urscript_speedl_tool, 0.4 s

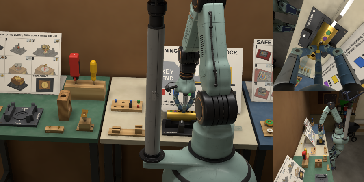R 212 1070 1588, -2 100 -7, 5 8 100, 7, tips 0 -13 146, 9 5 146, -10 5 146. Base. Camera 1163, 0 53 85, 100 -1 0

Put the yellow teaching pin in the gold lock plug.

speedl(in_tool([-0.001, 0.000, 0.003, 0.00, 0.00, 0.00]), a=5)
rq_move(255)
set_thumb([0.000, -0.017, 0.008])
set_index([0.026, 0.012, 0.015])
set_middle([-0.024, 0.014, 0.016])
set_base([0.000, 0.000, 0.000])
